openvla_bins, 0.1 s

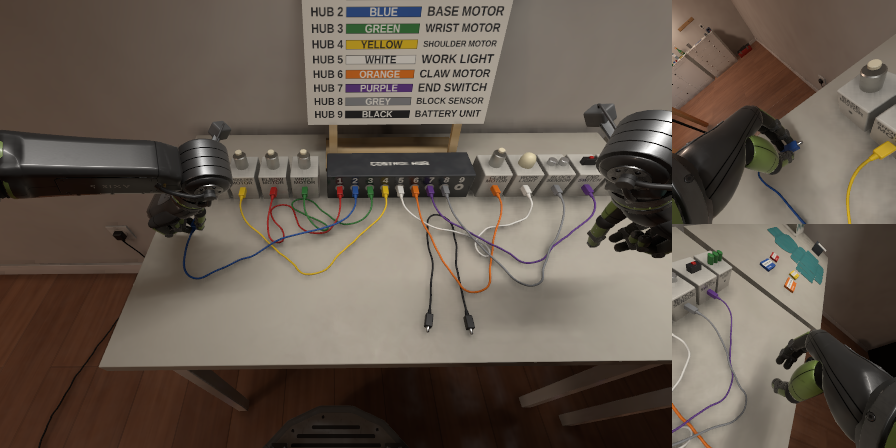R 430 26 498, 0 59 81, 100 1 0, 22, tips 15 28 124, 24 66 125, 6 65 125, -10 40 66, -22 39 60. L -278 -1 617, 1 50 86, 99 9 -7, 5, tips 14 -35 124, 23 -57 126, 4 -55 125, -10 -42 56, -22 -42 51. Base. Head 0 52. Camera 553, 0 -62 -79

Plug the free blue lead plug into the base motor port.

128 128 128 128 128 128 59 128 128 128 128 128 128 128 128 128 128 128 128 128 128 128 128 127 130 128 127 127 0 128 128 128 128 128 128 128 128 128 128 128 128 128 128 128 128 128 128 128 128
